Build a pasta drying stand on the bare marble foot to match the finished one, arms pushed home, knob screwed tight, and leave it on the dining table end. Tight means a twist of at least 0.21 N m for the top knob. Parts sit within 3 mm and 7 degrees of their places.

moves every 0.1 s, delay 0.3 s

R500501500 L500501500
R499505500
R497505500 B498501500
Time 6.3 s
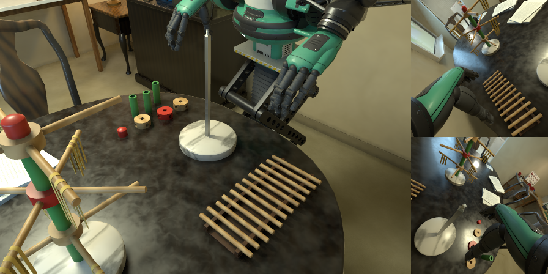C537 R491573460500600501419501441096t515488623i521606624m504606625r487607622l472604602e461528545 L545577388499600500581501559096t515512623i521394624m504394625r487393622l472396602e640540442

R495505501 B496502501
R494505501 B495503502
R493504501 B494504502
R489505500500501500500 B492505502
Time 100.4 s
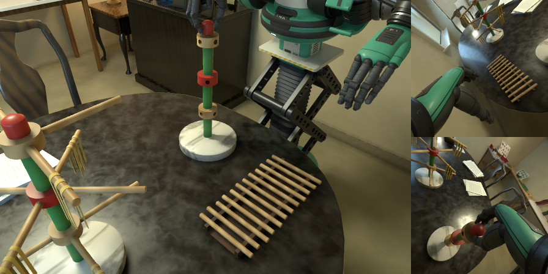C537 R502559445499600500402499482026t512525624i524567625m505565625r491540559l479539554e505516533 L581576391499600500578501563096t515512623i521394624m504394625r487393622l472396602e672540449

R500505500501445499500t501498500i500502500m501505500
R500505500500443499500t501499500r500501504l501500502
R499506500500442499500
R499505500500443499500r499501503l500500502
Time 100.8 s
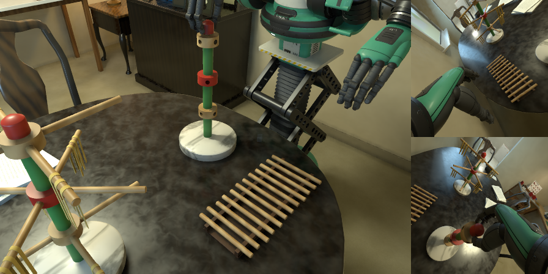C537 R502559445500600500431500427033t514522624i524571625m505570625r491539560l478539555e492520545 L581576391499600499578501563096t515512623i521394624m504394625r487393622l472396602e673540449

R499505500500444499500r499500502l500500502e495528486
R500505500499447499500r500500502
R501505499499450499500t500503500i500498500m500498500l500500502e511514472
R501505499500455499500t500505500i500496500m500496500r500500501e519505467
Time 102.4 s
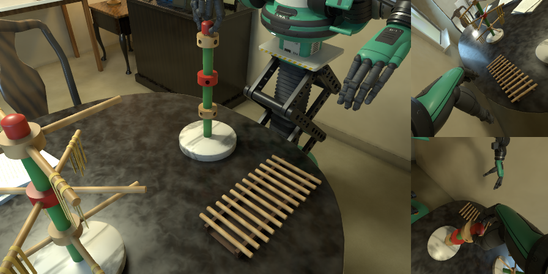C537 R502558445501600500583499444023t515528624i524567625m506566625r490540563l479539557e490540533 L580576391499600500578501563096t515512623i521394624m504394625r487393622l472396602e673540449

R501504500500551500500t502521493m500490496l500500498e493477530
R501504500499554500500t503523492i498488497m500489496r500501497l500501498e502468522
R501504500499557501500t503525491i498488496l500501498
R501504499500558500500
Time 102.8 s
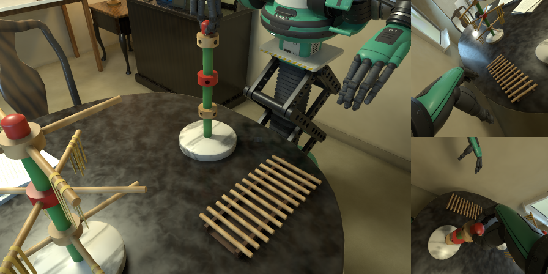C537 R502559445501600500543500410022t515529624i524567625m506565625r490540560l479540554e483537545 L580576391499600500578501563096t515512623i521394624m504394625r487393622l472396602e672540449

R501504499500557500500r500501499l500501499
R500504499500556501500l500501499e532473476
R500504498500553501500e536478470
R500504498500550501500t503519494i499491498m500492497r500501499e536487466
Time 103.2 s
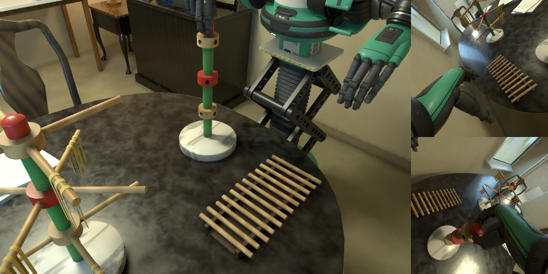C537 R502559445501600500465500406022t514529624i524566625m506565625r490541557l478541552e487524550 L581576391499600499578501563096t515512623i521394624m504394625r487393622l472396602e673540449

R500504499501545500500t501507498i500497499m500498499r499500500
R499504499501536500500t501500500i500501500m500501500r500499500e522508470
R499504499501508500500t501500500i500502500m500501500l500500501
R500505499501479500500t502500500i500503500m500502500
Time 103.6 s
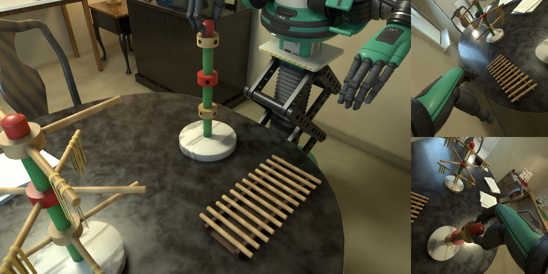C537 R502559445500600499410500457022t513528624i524566625m506564625r490542556l478542551e500515539 L581576391499600499578501563096t515512623i521394624m504394625r487393622l472396602e673540449

R499504501500462499500t502500500i500503500m500502500
R499504502500454499500t501497499i500505500m500505499r500500502l500499501
R499505501500449499500t501497500i500503501m500505500r500500504l501498503e467514532
R500505500500446499500t501497500i500501500r500499503l501498505e470520528
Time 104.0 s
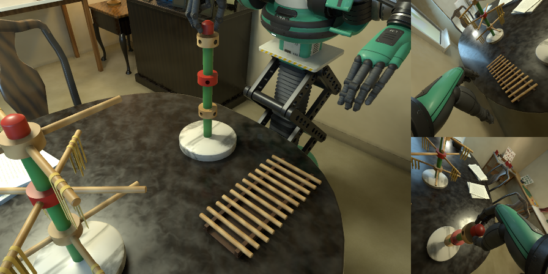C537 R502559444499600500405500470028t513524624i524568625m506566625r490541556l478542552e502517535 L581576391499600500578501563096t515512623i521394624m504394625r487393622l472396602e672540449

R501505500500443499500t501499500r500499506e473528519
R500505501500442499500l500500503e477535509
R499504500500443499500i500501500r500500504l500500502e485535498
R499505500500444499500l500500502e494532486
